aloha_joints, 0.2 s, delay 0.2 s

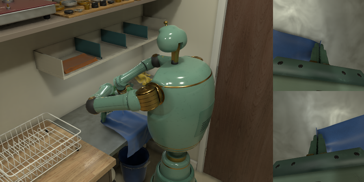R joints 86 15 -106 80 110 -96 8, 482 -93 905, -1 -19 -98, -100 0 1, 2. L joints 75 21 -91 84 105 -115 13, 479 133 904, -1 25 -97, 100 0 -1, 2. Torso joints 386. Base. Camera -601 1160 1919, 54 -69 -48, -79 -61 -1
[1.312, 0.361, -1.587, 1.460, 1.827, -2.002, 0.227, 0.02, 1.501, 0.257, -1.858, 1.403, 1.916, -1.681, 0.141, 0.02, 0.386, 0.000, 0.000, 0.000]

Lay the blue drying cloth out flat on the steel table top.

[1.312, 0.272, -1.556, 1.239, 1.787, -1.985, 0.080, 0.00, 1.476, 0.180, -1.827, 1.184, 1.921, -1.696, 0.009, 0.00, 0.386, 0.000, 0.000, 0.000]
